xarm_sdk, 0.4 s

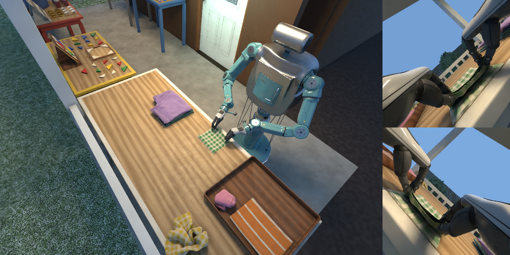R 533 -70 835, 59 16 -79, 76 21 61, 0, tips 15 36 126, 22 50 125, 3 49 126. L 533 64 835, 59 -16 -79, -76 21 -61, 0, tips 16 -40 125, 20 -52 126, 4 -49 126. Base. Camera 1276 557 1970, -41 -49 -77, -80 60 4
right.set_servo_cartesian([532.8, -69.6, 835.2, 142.1, 0.1, 105.4])
right.set_gripper_position(0)
right.move_thumb(15.3, 36.3, 125.6)
right.move_index(21.9, 49.6, 125.4)
right.move_middle(3.1, 49.2, 126.5)
left.set_servo_cartesian([532.9, 64.2, 835.1, -142.3, 0.2, -105.4])
left.set_gripper_position(0)
left.move_thumb(15.7, -39.6, 125.4)
left.move_index(19.8, -52.4, 126.1)
left.move_middle(4.0, -49.3, 125.7)
base.move(0.0, 0.0, 0.0)

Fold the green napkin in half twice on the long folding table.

right.set_servo_cartesian([527.8, -70.6, 830.2, 142.1, 0.1, 105.3])
right.move_thumb(17.1, 58.2, 117.7)
right.move_index(19.5, 36.1, 119.3)
right.move_middle(4.6, 40.8, 121.7)
left.set_servo_cartesian([527.9, 64.2, 830.1, -142.3, 0.2, -105.4])
left.set_gripper_position(4)
left.move_thumb(17.1, -59.5, 117.9)
left.move_index(19.5, -39.6, 121.1)
left.move_middle(4.6, -43.2, 122.6)
